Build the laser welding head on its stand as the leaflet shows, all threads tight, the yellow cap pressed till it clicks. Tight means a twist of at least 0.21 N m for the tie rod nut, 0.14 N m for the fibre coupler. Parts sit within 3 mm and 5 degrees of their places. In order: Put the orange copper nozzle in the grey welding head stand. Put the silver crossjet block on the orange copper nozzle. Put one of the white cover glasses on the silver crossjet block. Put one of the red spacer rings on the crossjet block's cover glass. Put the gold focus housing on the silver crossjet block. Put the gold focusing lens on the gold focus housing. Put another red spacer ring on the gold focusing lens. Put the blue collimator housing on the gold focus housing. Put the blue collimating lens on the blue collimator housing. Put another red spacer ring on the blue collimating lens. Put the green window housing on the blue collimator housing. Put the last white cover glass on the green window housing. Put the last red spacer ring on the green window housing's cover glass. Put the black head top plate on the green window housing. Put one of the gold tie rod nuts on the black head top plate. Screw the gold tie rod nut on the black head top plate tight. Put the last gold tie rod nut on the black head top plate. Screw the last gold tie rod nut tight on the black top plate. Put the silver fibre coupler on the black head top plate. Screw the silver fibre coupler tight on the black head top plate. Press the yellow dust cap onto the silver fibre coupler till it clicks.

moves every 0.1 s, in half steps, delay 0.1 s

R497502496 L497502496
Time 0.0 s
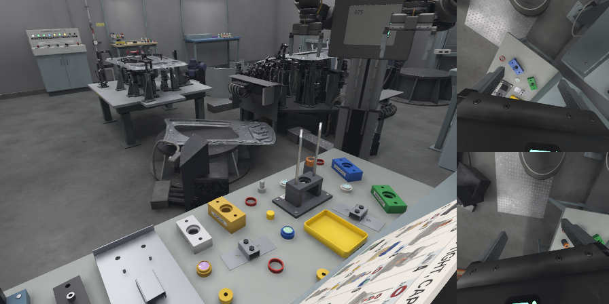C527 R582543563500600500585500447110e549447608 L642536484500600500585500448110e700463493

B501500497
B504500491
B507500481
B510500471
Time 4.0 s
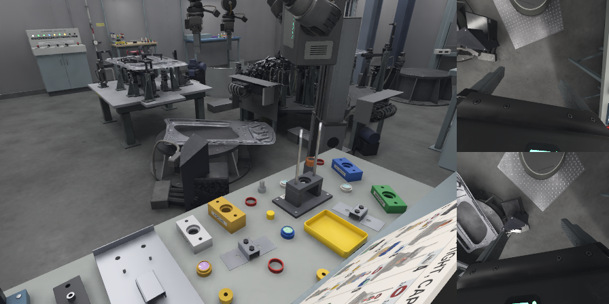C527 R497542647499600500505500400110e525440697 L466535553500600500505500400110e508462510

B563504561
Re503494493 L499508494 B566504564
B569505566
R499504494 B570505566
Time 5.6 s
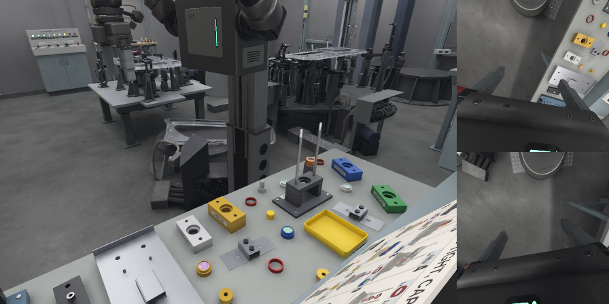C527 R390544523501600500569500428110e381439578 L428537432501600500570500428110e493462426

Re488512500 B535502531
B528502525
Re485518489 L504494520 B521502518
Re455552491 L493496516 B515501511
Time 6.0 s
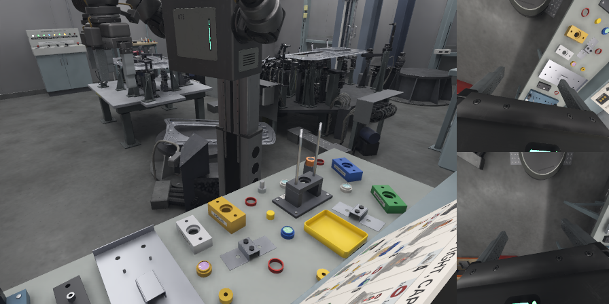C527 R387543502499600500576501435110e368440557 L434536414499600500576501435110e496461415

B510501506
B504501503
B501501506
L513500505 B499501515
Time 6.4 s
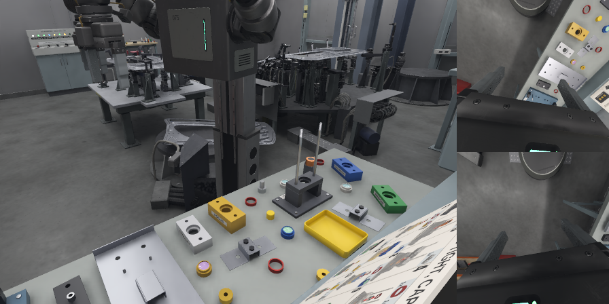C527 R383544498500600500577500436110e359446551 L431536411500600500577500436110e495462412

B499501525
Re528472488 L507500505 B499501532
B500501539
Re520482490 B500501545
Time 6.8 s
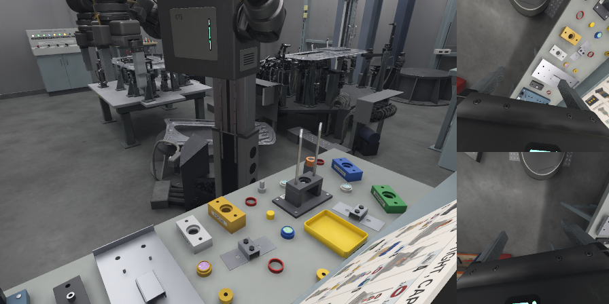C527 R388543492500600500581500442110e361443544 L442535409500600500581500442110e503462413

R504502497 L504504499 B500501551
Re510496490 B499501555
B499501561
Re510496490 L506498509 B499501569
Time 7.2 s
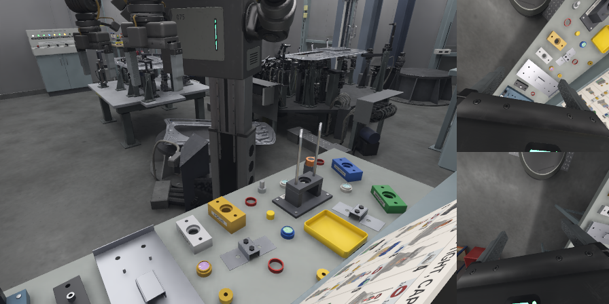C527 R399543473500600500590500457110e367440519 L467536401500600500590500457110e528462417

L505500505 B499501574
R504502499e510498490 B500501577
Re510500490 B499501582
B499502583
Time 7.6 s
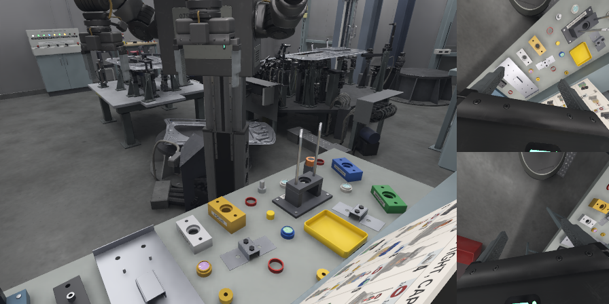C527 R412543458501600499597499476110e375438499 L493535401501600499597499476110e549462425

B499502583
B500502585
R518496507 B499502585
L500498510 B499502584
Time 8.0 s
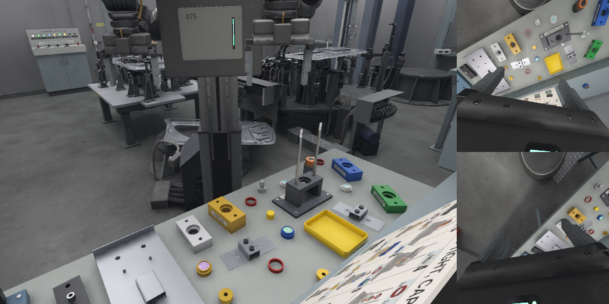C527 R439543440500600500600500501110e393437471 L532536405500600500600500501110e580463444

B499502583
B499502581
B498502577
B498503574
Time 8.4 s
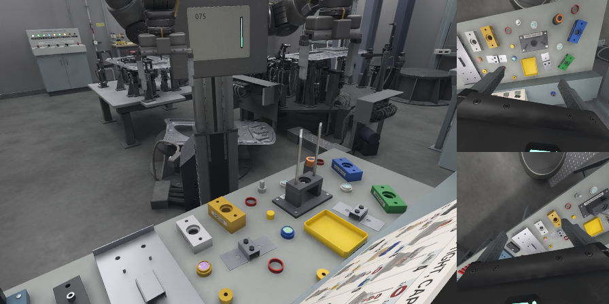C527 R463543431500600500597500525110e414437449 L562535419500600500597500525110e601462469

B498503572
B498503567
Re472518485 L495500507 B497503563
B497503555
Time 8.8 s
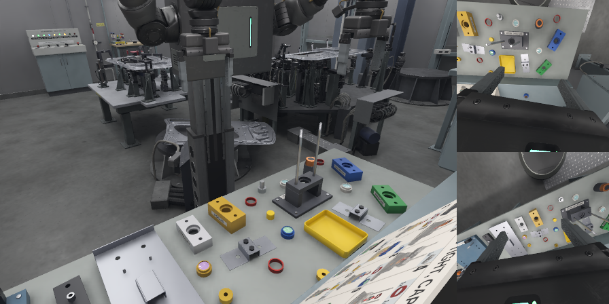C527 R489543428500600500590500545110e435437434 L588536437500600500589500545110e615462494

Re468518482 B498503549
R506506489 L506508489 B499503543
Re464516483 B499503536
L506504499 B499503527
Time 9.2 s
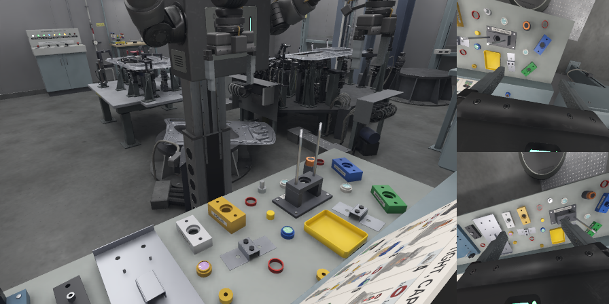C527 R504543428500600500582500557110e453439425 L600536451500600500582500557110e620463512

R497498507e465518479 B499503520
Re464520475 B499503512
R493500504e458548454 L494498501
L499504496
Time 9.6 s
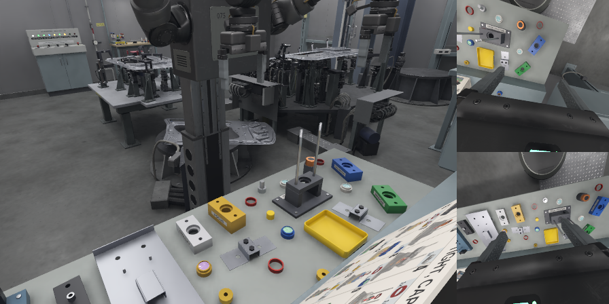C527 R509543430500600499579500561110e459441421 L605535458500600499579500561110e621463520

hold
R508502498
hold
hold
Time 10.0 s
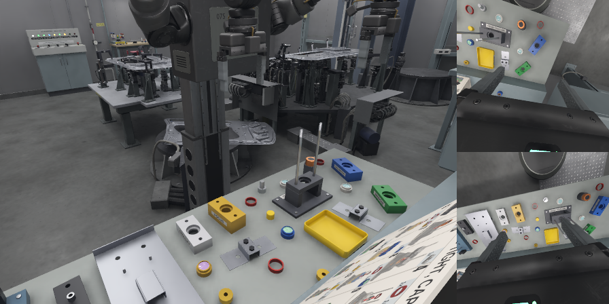C527 R510543429500600500579500561110e458445417 L605536457500600500579500561110e621463520

hold
hold
hold
hold
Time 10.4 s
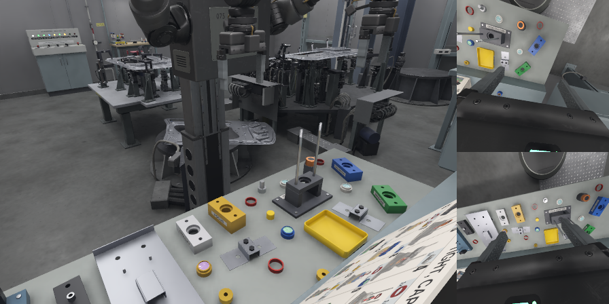C527 R509543430500600500579500561110e458445417 L604536458500600500579500561110e621463520

R503502504 B500500500
R503506505 L501506506
R503518505e469526490 L501518506e479512478
R502534502e468542492 L502536502e479530478
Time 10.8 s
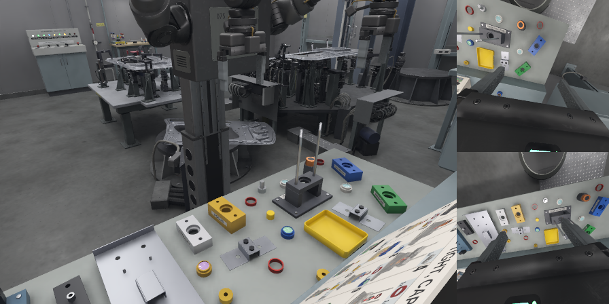C527 R509544430500600500579500561110e458446417 L604536458500600500579500561110e621463520

R502550500e467556490 L502552500e481542477
R504556499e472560485 L502558500e483546477
R502552502e472558485 L502554502e483544477
R502544502e469552490 L503546504e481538477
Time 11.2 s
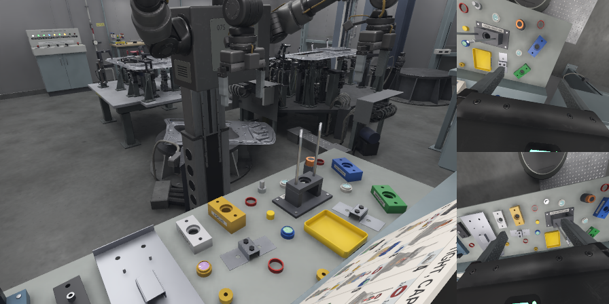C527 R509554430500600500579500561110e459455417 L604547457500600500579500561110e621472520

R501542504e469550490 L503544504e479538478
R501542504e469550490 L501544504e479536478
R502534502e466544495 L500536502e477532480
R504520499e465530497 L502520502e476518481
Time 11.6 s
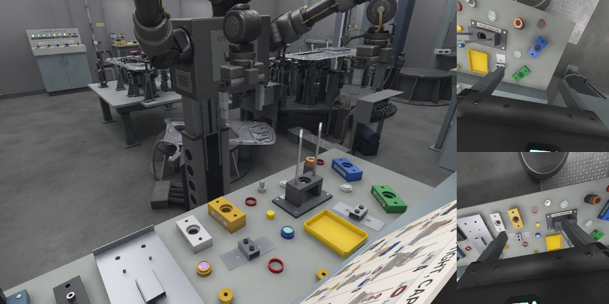C527 R509564430500600500579500561110e459466417 L604557458500600500579500561110e621483520

Re466516495
hold
R501500504
hold
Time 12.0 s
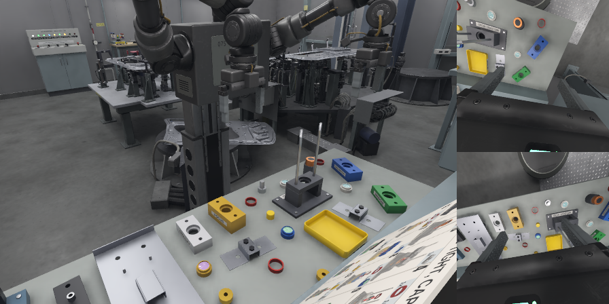C527 R509564430500600500579500561110e458467417 L604557458500600500579500561110e621484520

R502504502500500500460
R512510508502510502460 L504504501500514500500e476482481
R522520516505524505460 L509504504502534502500e466466485
R536530525509540506460 L512506508503556504500e455450489
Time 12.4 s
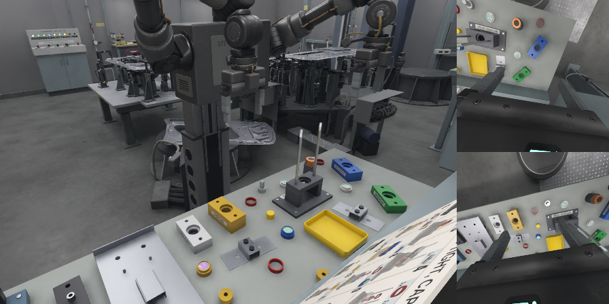C527 R510565431500600501582500557092e459467417 L605557458500600500583500555110e620483520

R548540533514552507471 L519508512505574503500e452452487
R557544537515560505500 L521508512506586501500e455464481
R561546536517564503500 L522510510506592501500e464482475
R561550536519566502500 L522510510506594499500e470488476
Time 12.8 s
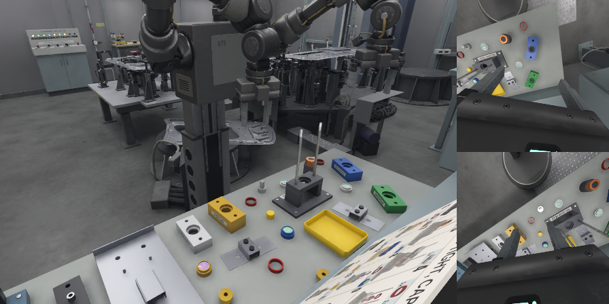C527 R520573438497599511598500521056e471473415 L608558460500600504600500503110e615475521

R559550537518566500500 L523508512506592499500e469486478
R563548540518566496500 L523510512505594497500e465482479
R566544541519566494500 L523510512505594495500e476490481
R565544539519566492500 L523508512505594495500e483494485
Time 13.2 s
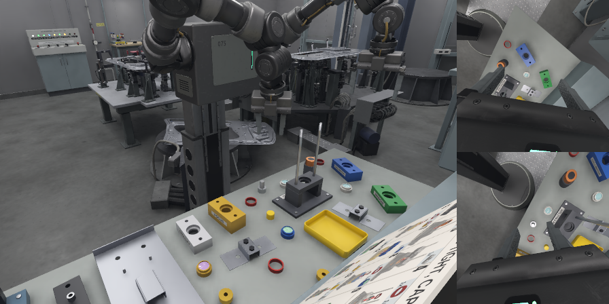C527 R533584446506597524596501474056e479485410 L612560461505600507579500439110e612473520

R567544537516566490500 L524510509505594495500e492500491
R569546535514566487500 L524510507503594493500e493496497
R569544535513566485500 L524508507501594494500e496494503
R567546535511566483500 L522508508501594494500e508502509
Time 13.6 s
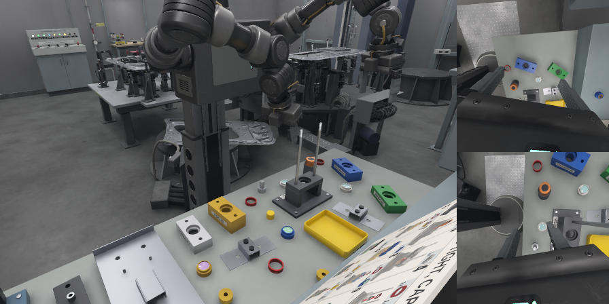C527 R548594454528592528569501428056e486502406 L618562463514599502514500401110e615472524

R569548535509566484500 L520508508498594492500e515506513
R568546531508564482500 L522510508498592492500e520510518
R567544529506564480500 L524510505497592495500e523512524
R563542526502564481500 L522510506497592495500
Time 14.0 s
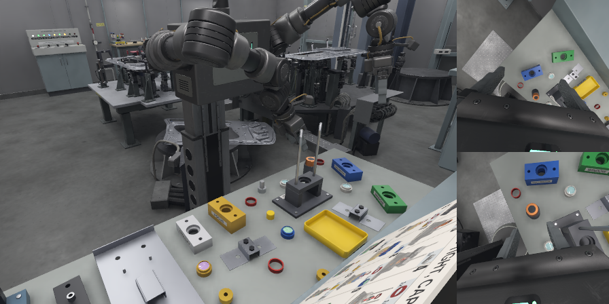C527 R560602460547586518534501406056e494511407 L621563464517598492456500410110e620475529

R558540525500560482500 L518508507495594495500e527516531
R547532521499548484500 L516508507493590497500e529522531
R535522513498534488500 L516510507493584497500
R522514506498520492500 L513508505495568497500
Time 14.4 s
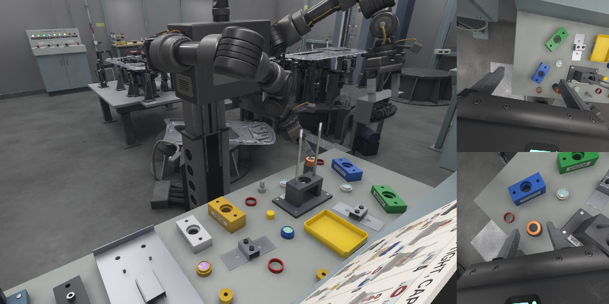C527 R571609465560580498496500400056e510521416 L624564465510597479410500456110e628479540

L507506503496550499500
R500504500500502500500 L502502500498530500500
hold
hold
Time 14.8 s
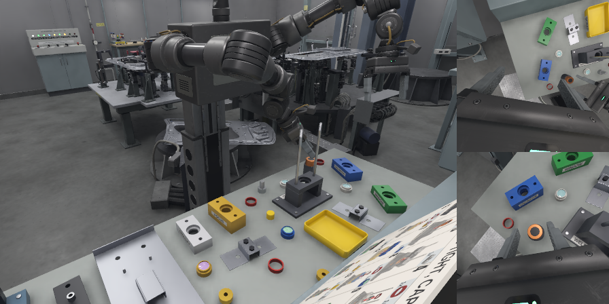C527 R572611465561579494489500401056e514523420 L625565465504597474401500487110e632482546

R503500504498500500500
hold
R502502502
hold
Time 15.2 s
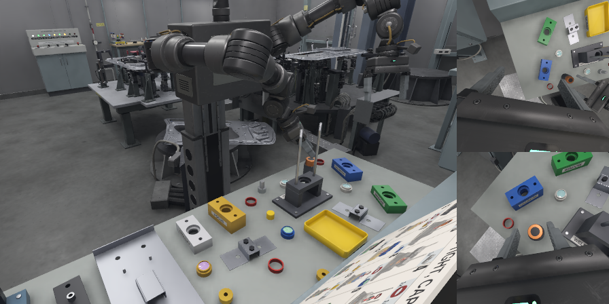C527 R572610465561579493489500401056e514522420 L625565465504597474401500486110e632482546

hold
L504504501
R503504504 L505506503
hold
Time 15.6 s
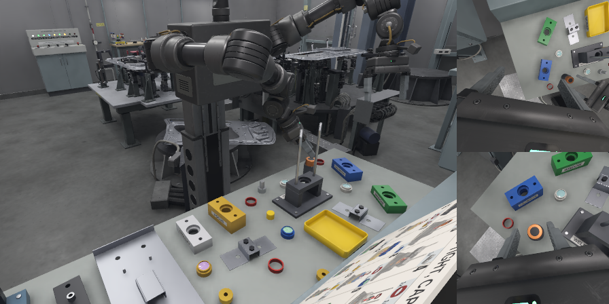C527 R572611465561579493489500401056e514522420 L626565465504597475401500486110e632482546

hold
hold
R508516500
R512528498
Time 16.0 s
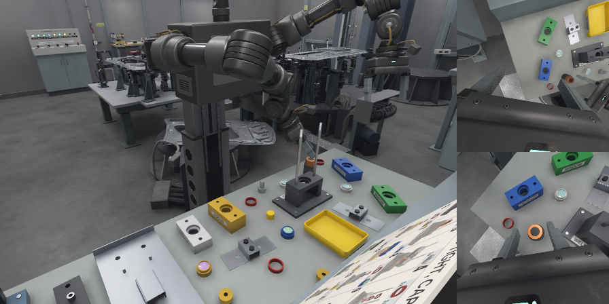C527 R573611465561579493489500401056e514523420 L626565465504597475401500486110e632482546

R510534498
R506530499
R504520501
hold
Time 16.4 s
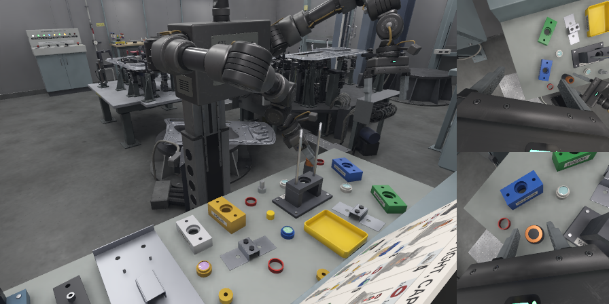C527 R574617464561579493489500401056e514529420 L626565465504597475401500486110e632482546

hold
R502502502500500500469
R502502502
hold
hold
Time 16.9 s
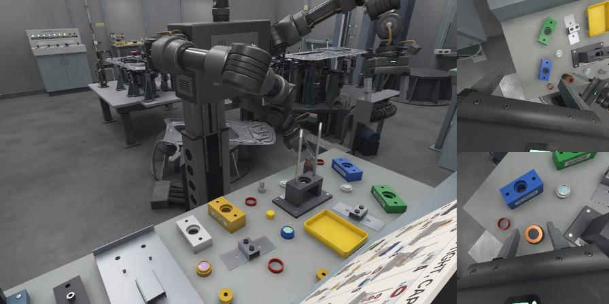C527 R574618464561579493489500401056e514530420 L626565465504597474401500486110e632482546

hold
hold
hold
hold
R502480502
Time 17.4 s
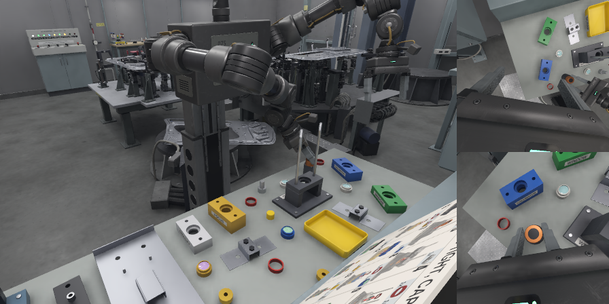C527 R574618464561579493489500401035e514530420 L626565465504597475401500486110e632482546

R502458500
R499444496500502500500
R493444495500506500500e481440488
R485456489500514500500e486448493
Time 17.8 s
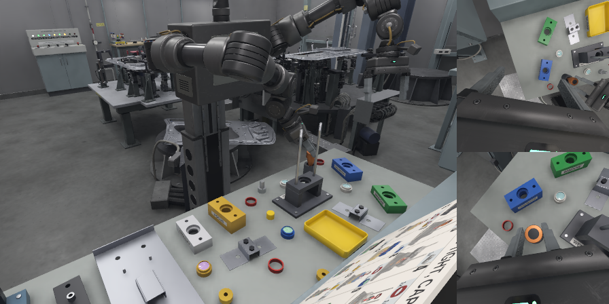C527 R574609463561579493488500401035e514523420 L626565465504597475401500486110e632482546

R479474480500522500500e489460496
R476484472500526500500e492464500
R473488471500528500500
R479490476498524500500
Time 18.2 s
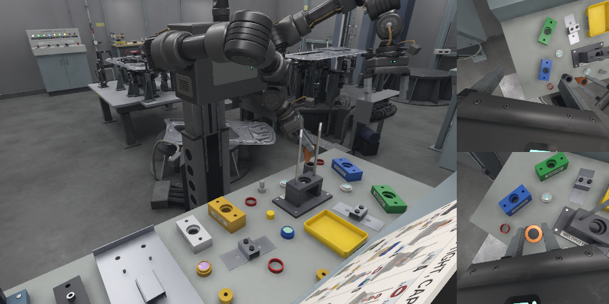C527 R568603458559579482470501405035e516512423 L626565465504597475401500486110e632482546

R486492482498518500500
hold
R500500498
hold
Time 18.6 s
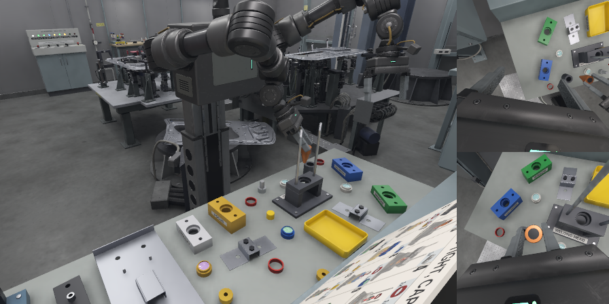C527 R566601455557579477463500407035e517509426 L626565465504597474401500486110e632482546

L502502502
R500500500500502500500
R493498495500508500500
R485496489500514500500
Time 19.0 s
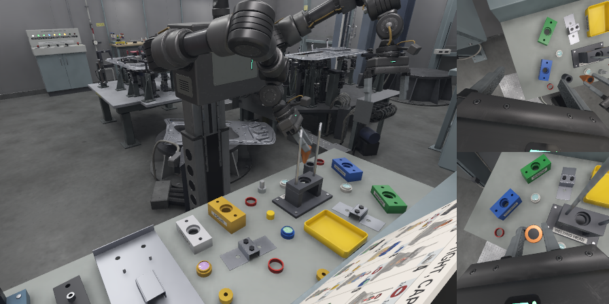C527 R566601455557579476461500408035e517509426 L626565465504597475401500486110e632482546

R477492478500522500500
R470490472500528502500
R464486465498534502500
R462486463498536500500e503454522
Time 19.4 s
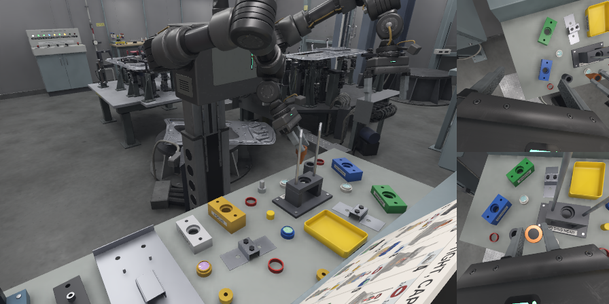C527 R560599449552579468446501416035e518505429 L626565465504597475401500486110e632482546

R464484463498536500500e502448530
R466484462498536500500e496454519
R472488465500532500500e485472497
R482494463500526500500e477486480
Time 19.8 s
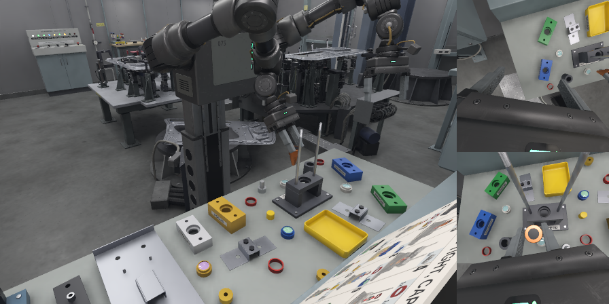C527 R552596441542579455426500432035e521495436 L626565466504597474401500486110e632482546

R502502453500518500500e467500458
R521508443500510500500e455508442
R531514442e452518436
R534520448e454536434
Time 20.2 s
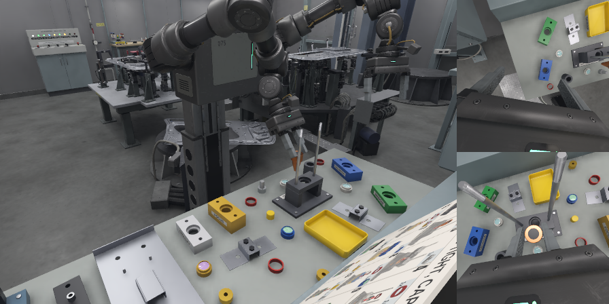C527 R554597429536579450419500442035e516496430 L626565465504597475401500486110e632482546

R528530466498500500500e466546444
R517542482e479546459
R509546496
R504540501
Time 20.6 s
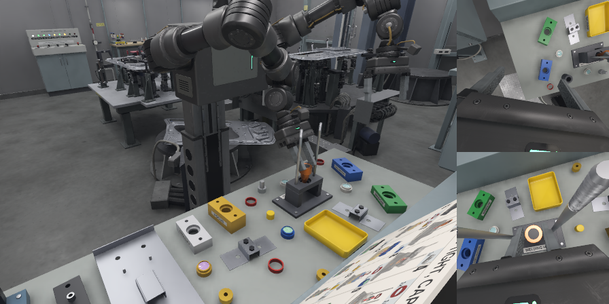C527 R558603424536579450419500442035e514503425 L626565465504597475401500486110e632482546

R503526504500500500500
hold
hold
hold
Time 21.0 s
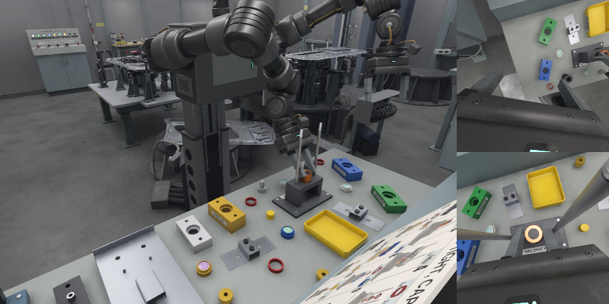C527 R558608424536579450419500442035e516508424 L626565465504597475401500486110e632482546

hold
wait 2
R500504502
R501508504
R501512504
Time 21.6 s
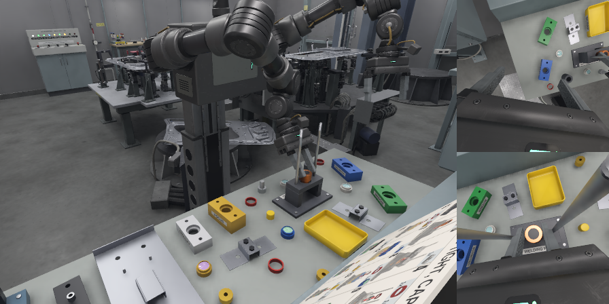C527 R558608424536579450419500442035e516509424 L626565465504597475401500486110e632482546

R502514502
R502514500
R500510500
R500506502
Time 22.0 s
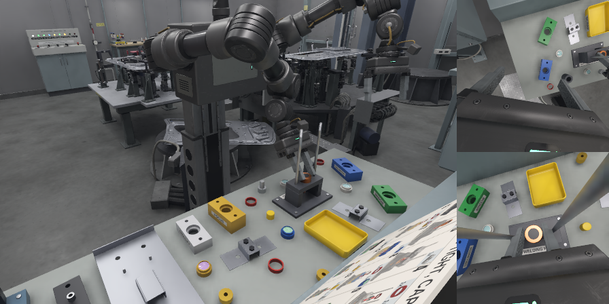C527 R558611424536579450419500442035e516511424 L626565465504597475401500486110e632482546

hold
hold
hold
R502502502500500500514
R502502502500500500506
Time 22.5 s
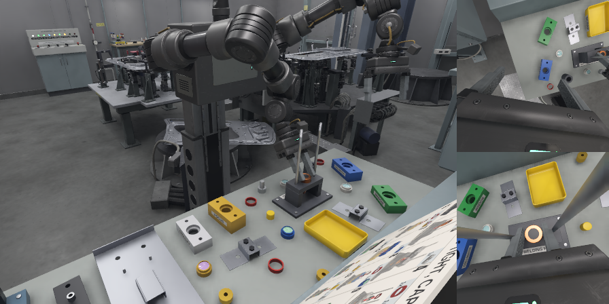C527 R558611424536579450419500442035e516512424 L626565465504597475401500486110e632482546

hold
hold
hold
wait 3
R494488511
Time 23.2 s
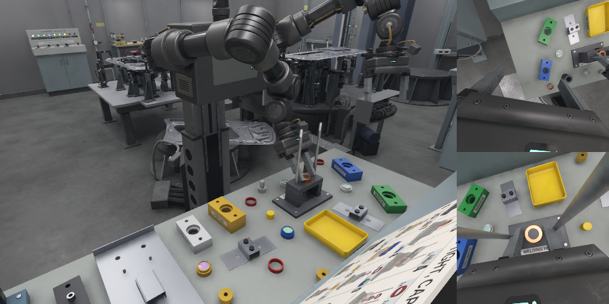C527 R558611424536579450419500442041e516512424 L626565465504597474401500486110e632482546

R486472523
R479464537
R474464544
R476470540
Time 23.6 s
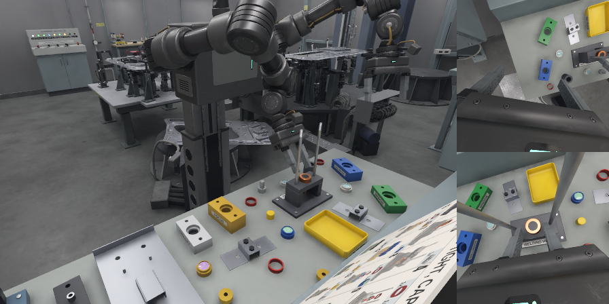C527 R554605429536579450419500442041e517507427 L626565465504597475401500486110e632482546

R483478528e498468511
R493490516e494482501
hold
hold
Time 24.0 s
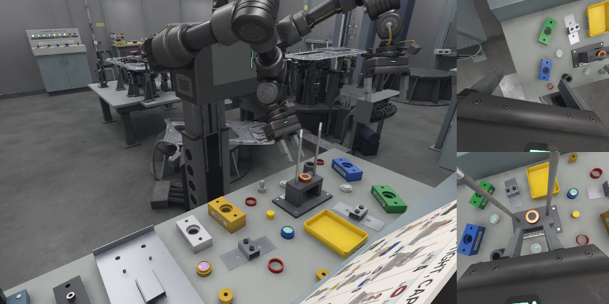C527 R550601434536579450419500442041e520501432 L626565466504597474401500486110e632482546

hold
hold
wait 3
R502498502 L502498502
R502486502e486482482 L502486502e487472478
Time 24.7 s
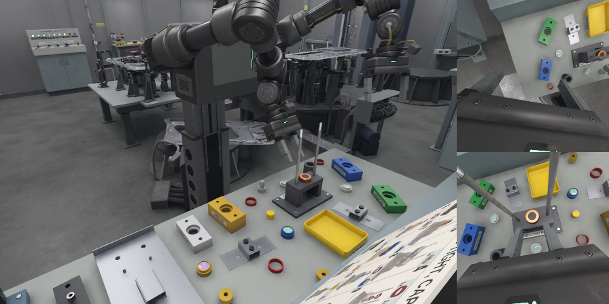C527 R550601434536579450419500442041e520501432 L626565465504597474401500486110e632482546

R502468502e486466482 L502468502e487454478
R503454504e484452481 L502454502e487444478
R501448504e480448482 L501448504e486442481
R502450502e482450481 L502452502e486444481
